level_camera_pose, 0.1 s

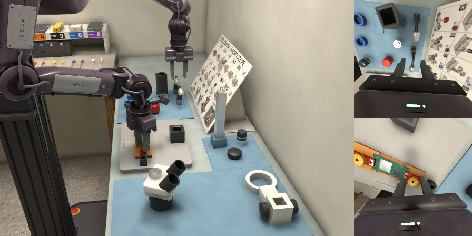R -120 607 897, -2 100 0, 60 1 -80, 39. L 4 518 1285, 0 100 0, 99 0 14, 40. Base. Camera 655, 0 49 87, 100 1 0
R470652474498600500560501420039 L501629571500600500599500514040 B500500500

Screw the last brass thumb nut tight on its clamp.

R470652474498600500564501423039
